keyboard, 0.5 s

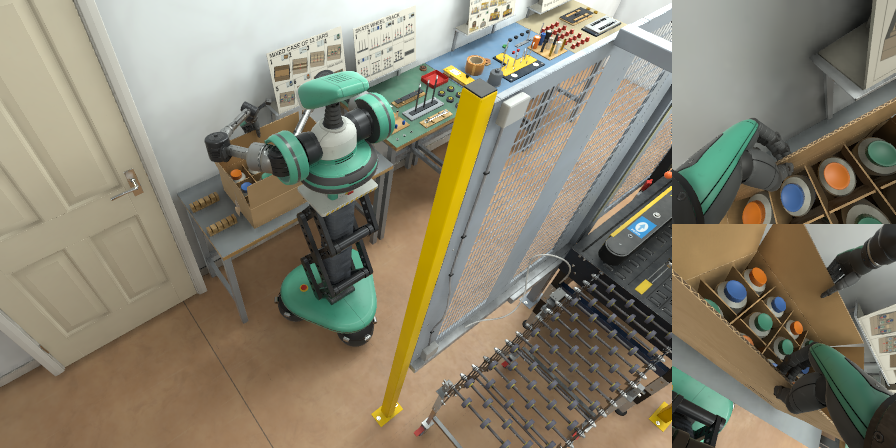R -182 1510 1535, 32 95 0, -57 20 80, 0, tips 16 40 123, 28 53 124, 7 53 124, -10 42 56, -22 42 51. L -366 1510 1783, 26 96 -7, 58 -21 -79, 0, tips 15 -39 123, 22 -52 123, 7 -53 123, -10 -45 59, -22 -42 51. Base. Camera 1765, 1 78 63, 100 -1 0

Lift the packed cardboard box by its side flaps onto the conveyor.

R> r9 thumb -1 0 0 index 0 3 1 L> a1 r9
